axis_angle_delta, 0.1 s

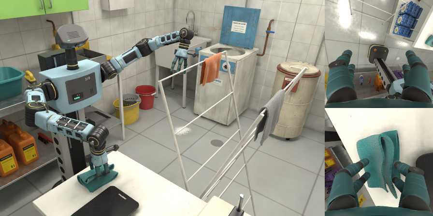R 560 -263 910, -22 7 -97, 93 -29 -23, 41, tips 18 -29 131, 19 29 131, -19 28 131, -19 -29 131. L 468 450 1155, 3 -33 -94, 22 -92 33, 112, tips 19 66 131, 19 -66 131, -19 -66 131, -19 66 131. Camera 1311 -775 1701, -54 69 -48, 78 62 2

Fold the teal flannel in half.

right position: 0.5 -0.1 0.0; rotation: -0.39 -0.91 0.16 3.2; gripper: 4.1; thumb: 0.0 0.0 0.0; index: 0.0 0.1 0.0; middle: 0.0 0.0 0.0; ring: 0.0 0.0 0.0
left position: 0.0 0.0 0.0
